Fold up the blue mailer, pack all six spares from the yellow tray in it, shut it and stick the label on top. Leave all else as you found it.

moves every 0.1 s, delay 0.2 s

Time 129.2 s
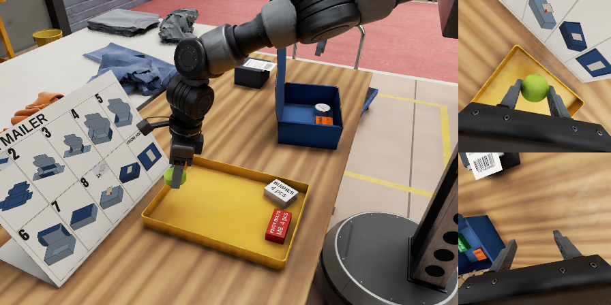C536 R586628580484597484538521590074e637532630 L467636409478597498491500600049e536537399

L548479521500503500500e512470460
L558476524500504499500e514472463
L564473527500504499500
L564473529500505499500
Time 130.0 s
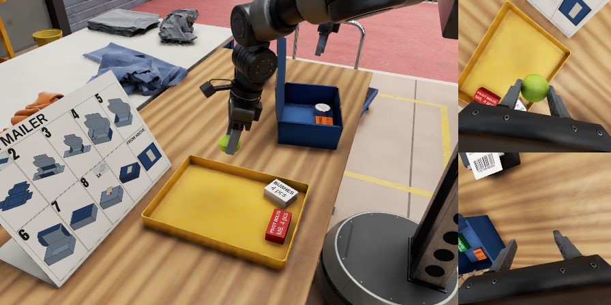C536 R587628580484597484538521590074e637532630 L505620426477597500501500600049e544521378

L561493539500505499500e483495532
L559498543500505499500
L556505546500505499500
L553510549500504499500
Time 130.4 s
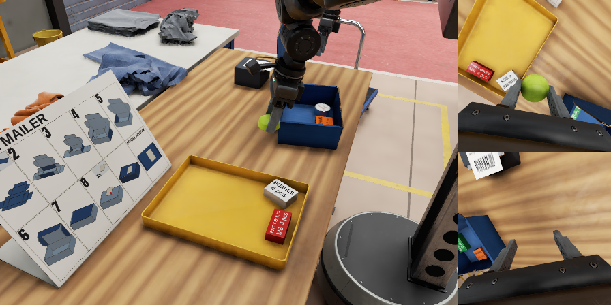C536 R587628580484597484538521590074e637532630 L526616438477597502506500600049e541519384

L551515550500504500500e479514588
L551517552500505500500e487514599
L549516551500505500500e499508605
L547517550500505499500e509510602
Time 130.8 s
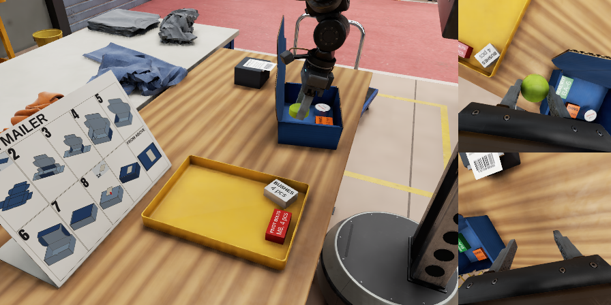C536 R586628580484597484538521590074e637532630 L550620459477597503513500599049e531524421

L542524543500504500500e516522584
L535534534500503500500
L522543520
L509551506
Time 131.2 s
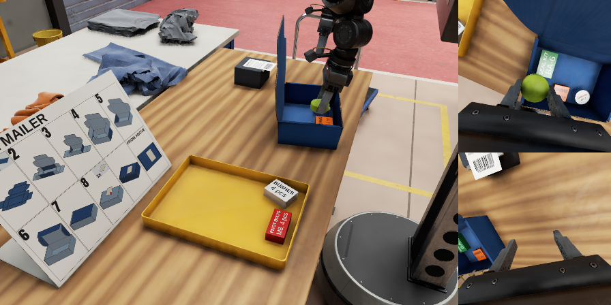C536 R587628581484597484538521590074e637533630 L566627476478597504519500598049e534528450

L501547499e504546482
L499540498
L499531498
L499524498
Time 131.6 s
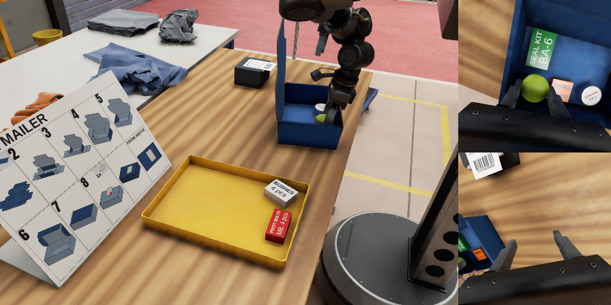C536 R587628580484597484538521590074e637532630 L572645481478597504520500598049e539547456

L500513499
hold
hold
hold
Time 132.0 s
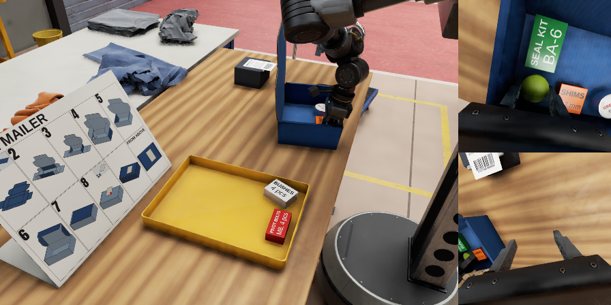C536 R587628580484597484538521590074e637532630 L572655481478597504520500598049e540555451

L500501499499500500514
L500501499500500500509
hold
hold
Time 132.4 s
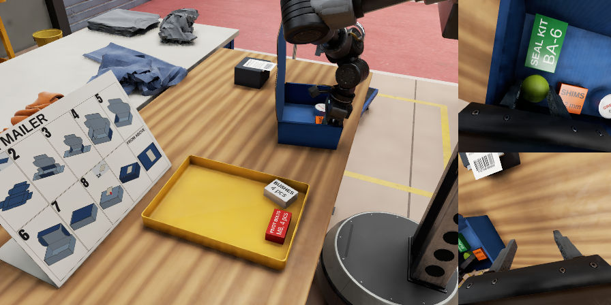C536 R587628580484597484538521590074e637532630 L572655481478597505520500598049e540555451

L499497500
L499483500
L499467499
L500450499e492458515
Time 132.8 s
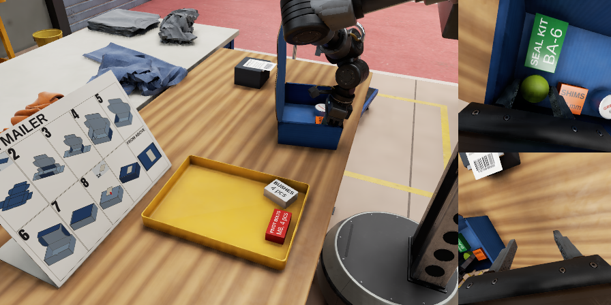C536 R586628580484597484538521590074e637532630 L571654480478597505520500598058e540554451

L498442495499499500500e492440521
L490452478499492500500e489442503
L481472458499484500500
L475492443500477499500
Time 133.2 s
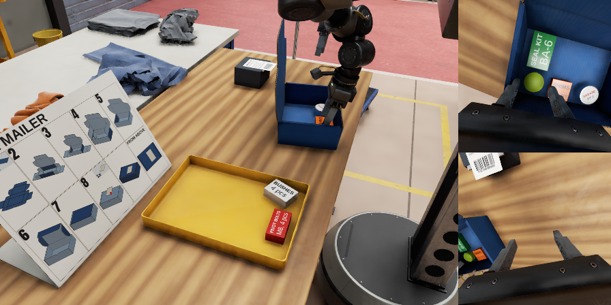C536 R587628580484597484538521590074e637532630 L571635479478597505519500598058e537534456

L471504437500473499500e488502423
L471509436500472500500
L473509437499472500500
L473507438499472500500
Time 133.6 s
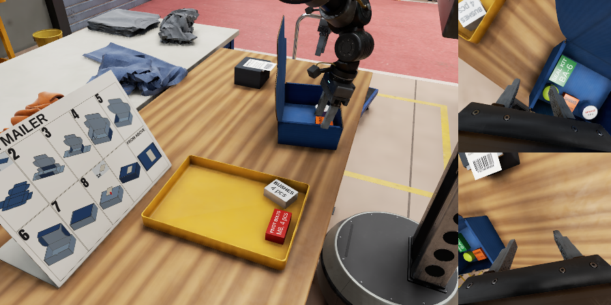C536 R586628580484597484538521590074e637532630 L561632458478598498487500599058e531532428

L472506440500472500500e518504410
L472507438500472500500e525505411
L471509435500472500500
L472508436500472500500e533501433
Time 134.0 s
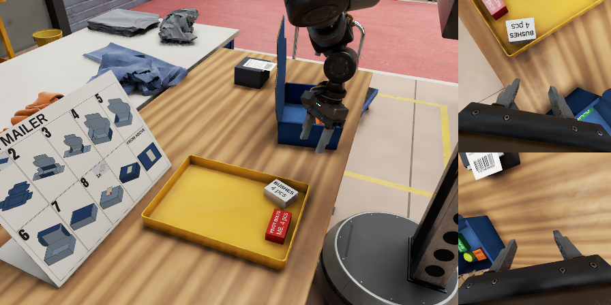C536 R587628581484597484538521590074e637532630 L551635437480598490455500589058e534532403

L473506439500472501500e533500442
L474505439500472501500
L474506440500473501500
L477506447500476500500
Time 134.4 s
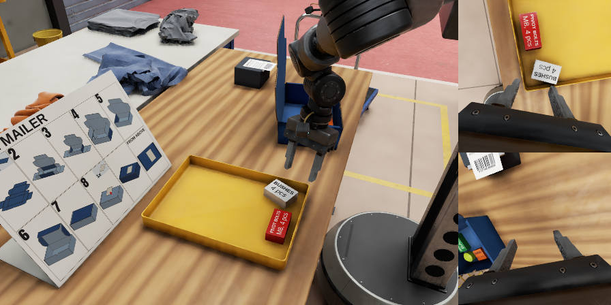C536 R586628580484597484538521590074e637532630 L539638409486598483422500562058e550533370

L481504459500482500500
L489502477499489500500
hold
L499500500
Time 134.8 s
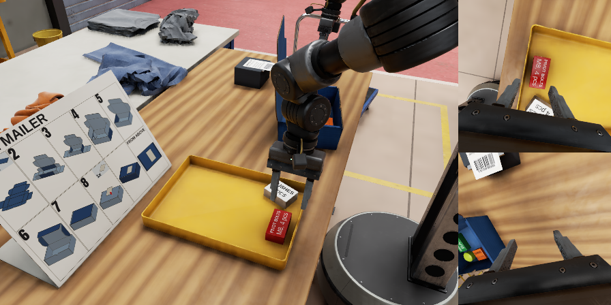C536 R587628580484597484538521590074e637532630 L530640389492598480407500536058e556532362

hold
hold
L496514501500500500492
L492528503
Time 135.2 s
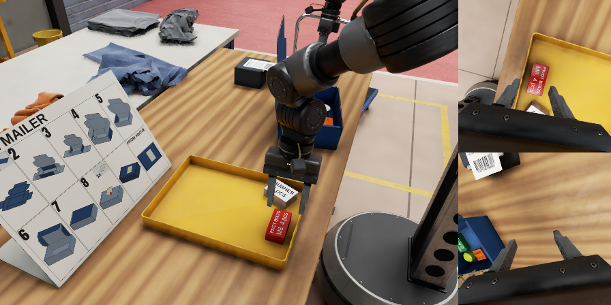C536 R587628580484597484538521590074e637532630 L529640389493597479406500534058e556532362

L493535504
L496531503
L500519501
L501507500501500501500
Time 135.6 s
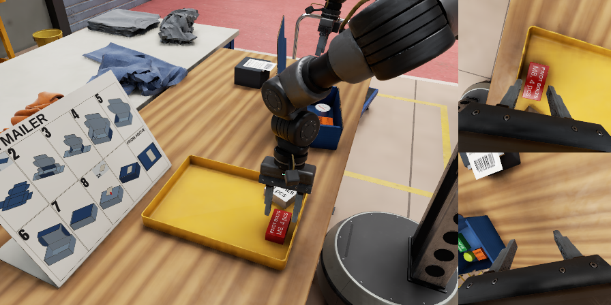C536 R587628580484597484538521590074e637532630 L527649389493597478406501534050e553537367

hold
hold
hold
L499500501500500500460
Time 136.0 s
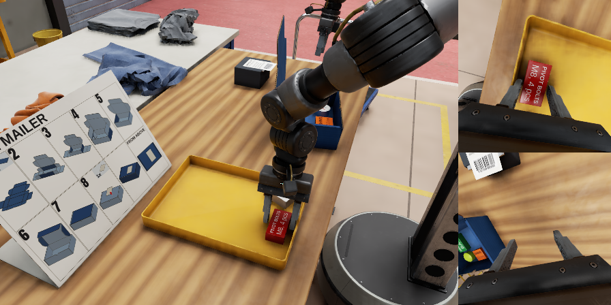C536 R587628580484597484538521590074e637532630 L527654389492597479406500534050e552540368

L500500501500500500460
L500500500500500500460
L501500500500500500490
L500491500500500500490e499492499
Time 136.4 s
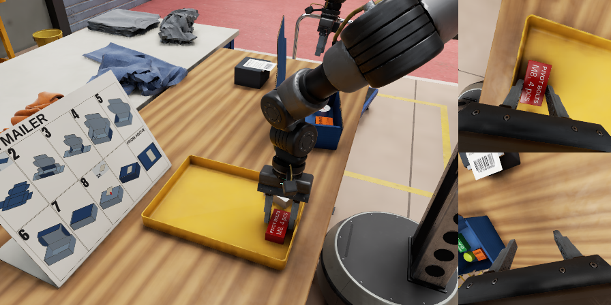C536 R586628580484597484538521590074e637532630 L527654390492597479406500534042e552540368

L500475500500500500490
L499460500
L500454500
L501462500
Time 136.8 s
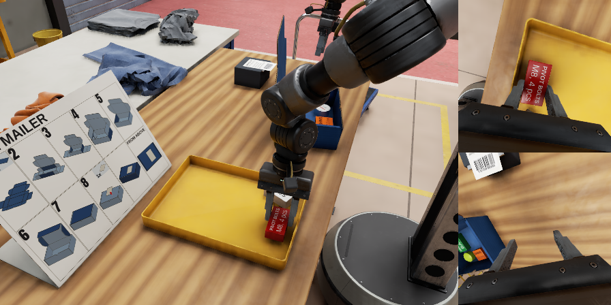C536 R586628580484597484538521590074e637532630 L527650390492598479406500534041e553537367

L501480500
hold
hold
hold
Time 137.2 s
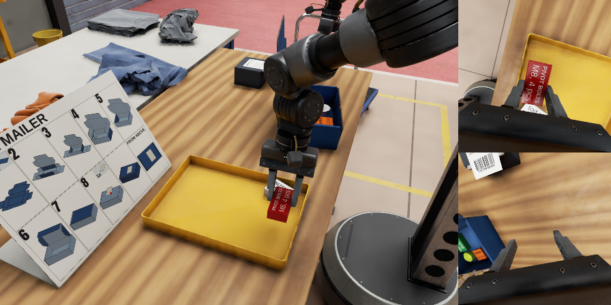C536 R587628580484597484538521590074e637532630 L527636390492598479406500534041e556530362

hold
L507498514500506500500
L514497530500512500500
L520495548499519500500e481502523
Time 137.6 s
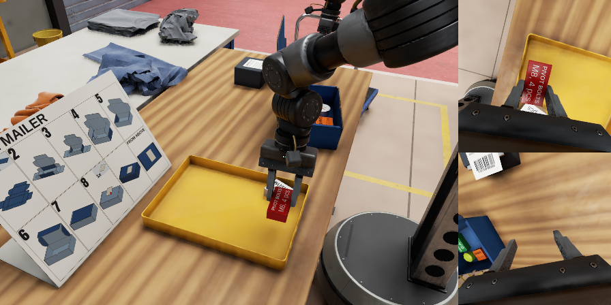C536 R586628580484597484538521590074e637532630 L527636390492598479406500534041e555531363

L523493558499523500500e475503532
L525493563500525500500e471502543
L526494564500525500500
L526493565500525500500
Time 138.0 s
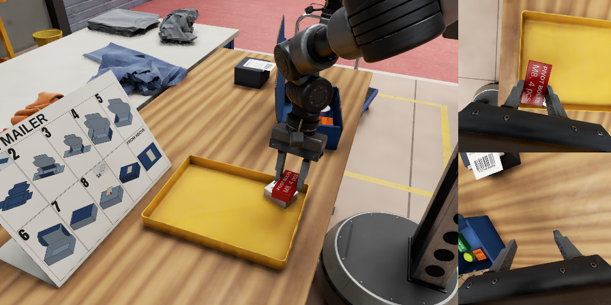C536 R586628580484597484538521590074e637532630 L534635406487597481416500555041e549531370

L527494565500525499500e471505567
L528493565500525499500e473498578
L528493564500525500500e478495584
L527493566500526500500e485491590
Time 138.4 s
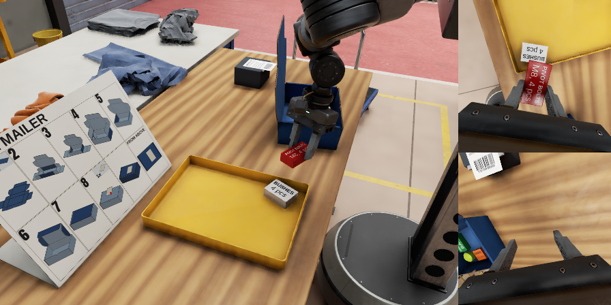C536 R587628580484597484538521590074e637532630 L544632431482597487440500580041e537533393

L526494566500525500500e494491590
L523494567500525500500e501493582
L520496567500525500500e507498571
L515496569500525500500e510500560
